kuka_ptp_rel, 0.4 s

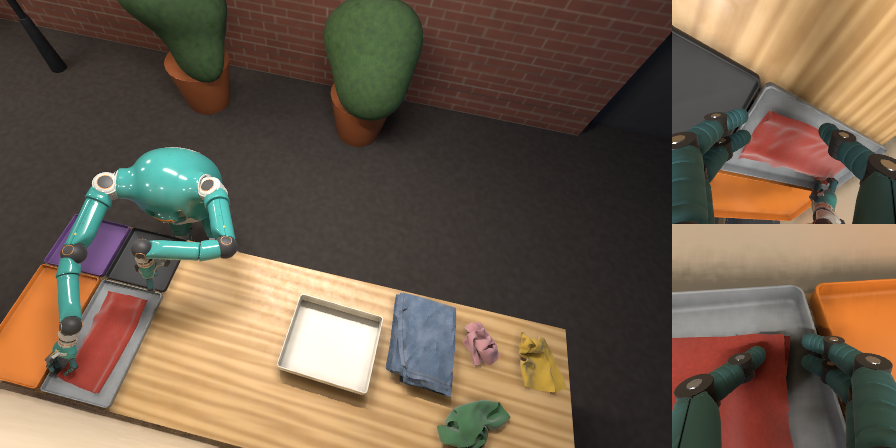R joints 108 37 -75 35 -129 61 -40, 836 -292 836, 59 -36 -72, -35 -92 18, 34, tips 0 -26 145, 12 25 146, -12 25 146. L joints 118 53 -58 106 -88 96 99, 503 41 983, 22 -14 -97, 93 33 16, 66, tips 0 43 146, 12 -42 146, -12 -40 147. Torso joints 365. Base. Camera 1011 742 2483, -48 3 -87, -3 100 5

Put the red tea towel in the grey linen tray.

R: PTP_REL {A1 1.51, A2 -5.66, A3 -2.42, A4 -9.77, A5 -2.17, A6 2.20, A7 -0.16}
R: SET_index({index_x 0.0, index_y -1.0, index_z 1.1})
L: GRIP(66.1)
